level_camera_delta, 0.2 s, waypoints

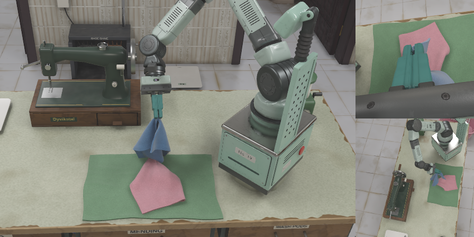R -20 901 1173, 12 66 -74, -99 0 -15, 3. Camera 1951, 3 61 79, 100 -5 0

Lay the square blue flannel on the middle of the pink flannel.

R501527473500505500497
